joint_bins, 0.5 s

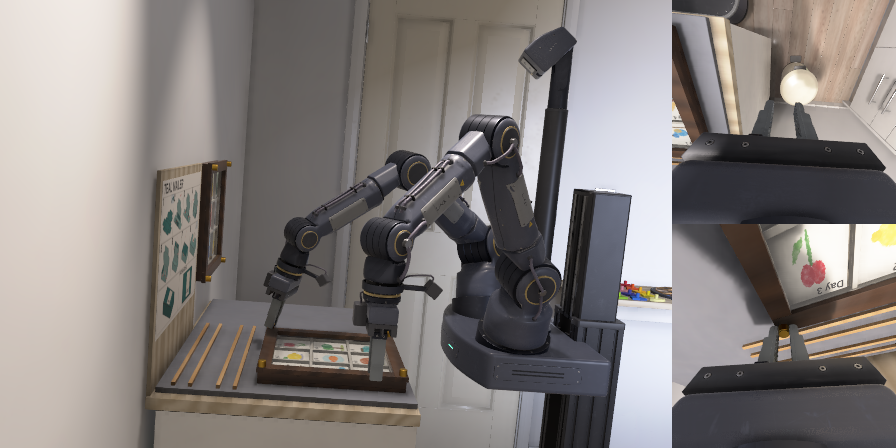R joints -39 67 -25 66 -6 47 45, 604 30 903, 26 -6 -96, 25 97 1, 15. L joints 13 26 -33 89 -1 55 -40, 399 506 959, 0 0 -100, -1 100 0, 28. Torso joints 537. Base. Camera 520 1636 1332, -3 -99 -11, -100 2 8

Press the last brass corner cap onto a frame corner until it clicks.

129 131 128 127 128 126 128 0 128 129 128 127 128 128 128 64 128 128 128 128
